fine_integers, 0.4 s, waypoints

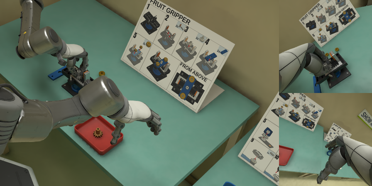R 471 -457 256, 0 0 -100, 100 0 0, 104, tips 9 -10 133, 25 112 135, 7 113 135, -11 113 131. L 481 3 93, 5 2 -100, -96 -27 -5, 7, tips 17 -39 134, 26 -59 135, 5 -65 135, -11 -47 60. Base. Camera 93 -1075 1132, 38 60 -70, 89 -45 9
47112,-45693,25631,-22188,-22183,17,10370,877,-990,13309,2489,11225,13492,652,11268,13534,-1138,11308,13135,48115,252,9281,-24701,18676,-435,685,1666,-3896,13390,2599,-5948,13498,549,-6452,13500,-1072,-4689,6029,0,0,0

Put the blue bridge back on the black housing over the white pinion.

47115,-45708,25626,-22179,-22177,7,10370,878,-985,13311,2491,11221,13493,655,11266,13535,-1140,11305,13136,48090,309,13022,-24700,18677,-440,3560,1433,-2592,13392,2602,-7673,13499,625,-7735,13497,-1066,-4437,6898,-2,2,3
